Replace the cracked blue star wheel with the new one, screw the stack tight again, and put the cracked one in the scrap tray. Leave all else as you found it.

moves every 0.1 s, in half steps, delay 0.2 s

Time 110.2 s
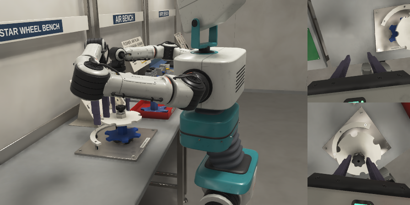C517 R455614582500600500592500538057e516552626 L445595506498600503531498595066e455541432

R500500500500396500500
R500500500501436498500
R500500500501478498500
hold
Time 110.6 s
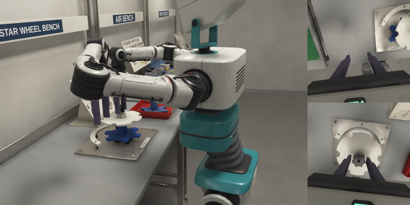C517 R454614581500600500526500597057e515554627 L445595506498600503531498595066e455541432

R500500500502500501476
hold
hold
hold
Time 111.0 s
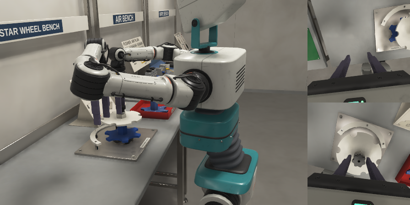C517 R454614581501600500516500599057e515554626 L445595506498600503531498595066e455541432

R500500500500508500500
R500500500499546502500
R500500500499588502500
R500500500500608500500
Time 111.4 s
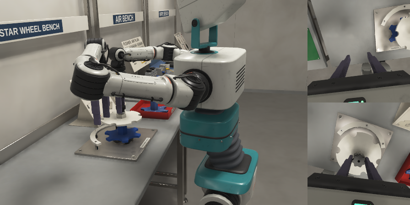C517 R454614581501600501518499598047e515554626 L445595506498600503531498595066e455541432

R500500500498612499500
R500500500500612500500e504490501
R499500502500612500500
R501500503500612500500
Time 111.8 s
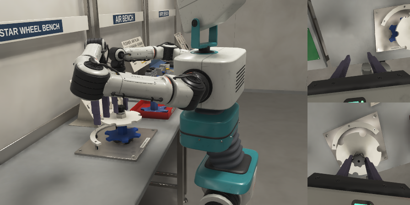C517 R454614582501600500579499561047e515553626 L445595506498600503531498595066e455541432

R501500503500610500500
R501500503500610500500
R501500503500612500500
R502500501500612500500
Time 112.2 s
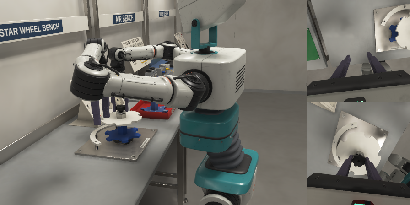C517 R455614582501600500600499492047e515552626 L445595506498600503531498595066e455541432

R504500501502612501500
R504500501500612500500
R504500501500612500500
R504500500502610501500
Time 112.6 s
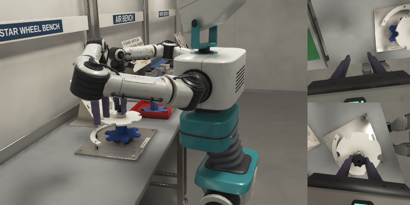C517 R455614582500600499553499415047e515551626 L445596506498600503531498595066e455541432

R504500500501610498500e501486498
R504500500501610498500
R505500498501612498500
R505500498501612498500 L500500500
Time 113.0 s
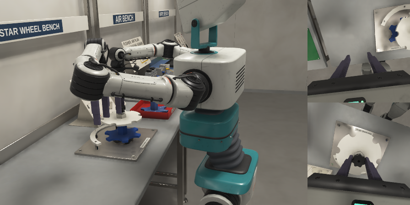C517 R456614582500600499472499404047e516549626 L445595507498600503531498595066e455541432

R505500498501610498500
R503500497501610498500
R503500497501610498500
R503500497500610500500
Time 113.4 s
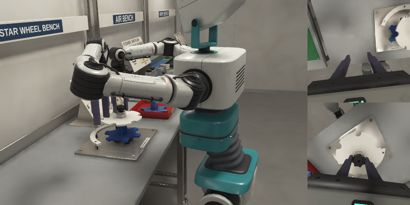C517 R456614581499600500410499456047e516547626 L445595506498600503531498595066e455541432

R503500497500604500514
R501500496499566497510
hold
R501500498500502500500
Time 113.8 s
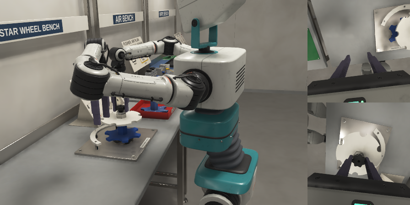C517 R455614581500600501407499536047e516545626 L445595506498600503531498595066e455541432

hold
hold
hold
hold
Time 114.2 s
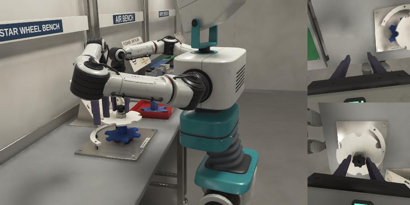C517 R455614580500600500411500545057e516545626 L445595506498600503531498595066e455541432

R501500498500454500500
R500500500500408500500
R500500500500390500500
R500500500500388500500
R500500500500388500500
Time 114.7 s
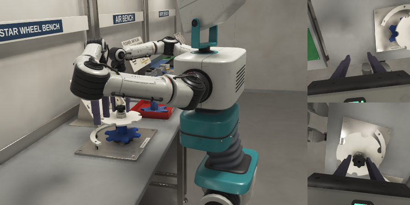C517 R456614580500600500403500523057e516546626 L445595506498600503531498595066e455541432

R500500500500390500500e500502500
R500500500500390500500
R500500500500388500500
R500500500500388500500
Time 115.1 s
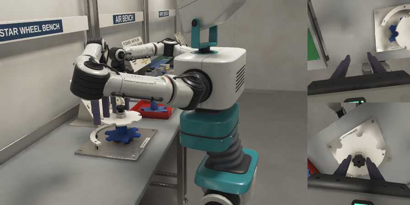C517 R456614581500600500424500435057e516548626 L445595506498600503531498595066e455541432

R498500499500390500500
R500500500500390500500
R500502500500388500500
R500500500500388500500
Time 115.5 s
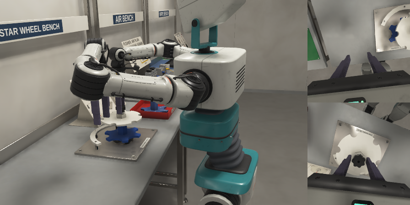C517 R456614582500600500497500400057e516549626 L445595506498600503531498595066e455541432

R500500500500390500500
R502500501500390500500
R502500501500388500500
R500500500500388500500
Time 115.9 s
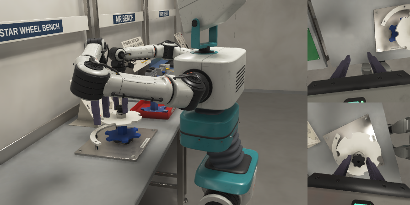C517 R456614583500600500565500424057e516551626 L445595506498600503531498595066e455541432

R500500500500390500500
R500500500501390498500
R500502500501388498500e497498497
R498502499500388500500
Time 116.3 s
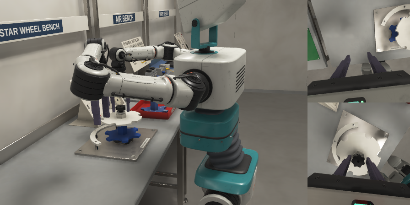C517 R455614583500600500600500508057e516553627 L445595506498600503531498595066e455541432

R498500499500390500500
R500500500500390500500
R500500500500396500500
R500500500500436500500
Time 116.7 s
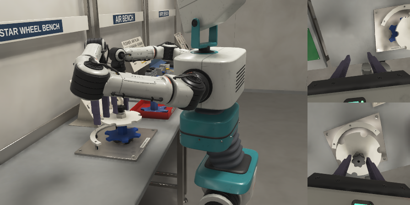C517 R454614582500600500569500572057e515553626 L445595506498600503531498595066e455541432

R500500500500478500500
R500500500500496500500
R500500500500500500476
hold
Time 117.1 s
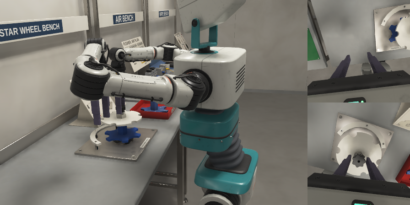C517 R454614581500600500516500599057e515554626 L445595506498600503531498595066e455541432

hold
hold
hold
hold
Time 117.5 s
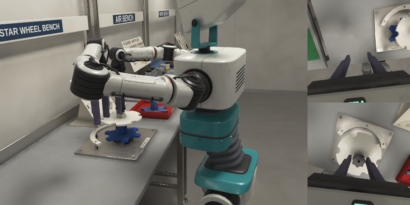C517 R454614581500600500516500599046e515554626 L445595506498600503531498595066e455541432

R500498500500508500500
R500500500500546500500
R500500500500588500500
R500500500500608500500
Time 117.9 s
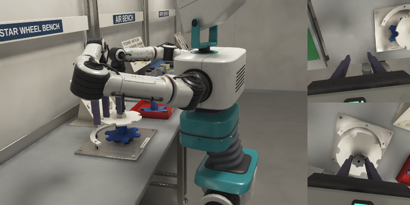C517 R454614581500600500518500598046e515554626 L445595506498600503531498595066e455541432

R502500501500610500500
R502500501500610500500
R502500501500612500500
R502500501500612500500e502488501
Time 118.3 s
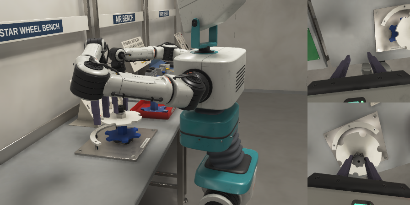C517 R454614582500600500579500561046e515553626 L445595506498600503531498595066e455541432

R502500501500612500500
R502500501500612500500
R502500501500610500500
R502500501500610500500
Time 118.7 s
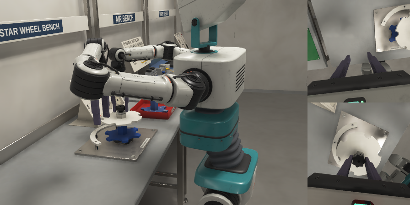C517 R455614582500600500600500492046e515552626 L445595506498600503531498595066e455540432

R502500501500612500500
R502500501500612500500
R503500499500612500500
R503500499500612500500
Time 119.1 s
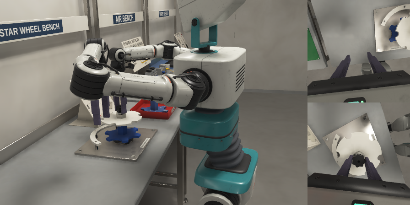C517 R456614582500600500553500415046e515551626 L445596506498600503531498595066e455540432

R503500499500610500500e503488499
R503500499500610500500e503486499
R503500499500612500500
R503500499500612500500
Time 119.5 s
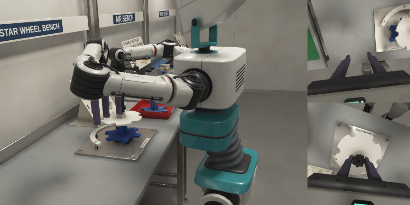C517 R456614582500600500482500402046e516549626 L445595506498600503531498595066e455541432

R503500499500610500500
R501500498500610500500
R501500498500612500500
R501500498500612500500
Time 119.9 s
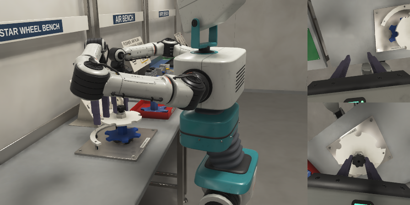C517 R456614581500600500410500456046e516547626 L445595506498600503531498595066e455541432

R501500498500604500514
R501500498500564500511
R501500498500522500500
R501500498500504500500
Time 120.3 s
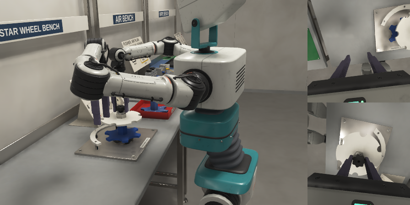C517 R455615581500600500407500536046e516546626 L445595506498600503531498595066e455541432

hold
hold
R500500500500492500500
R500500500500454500500
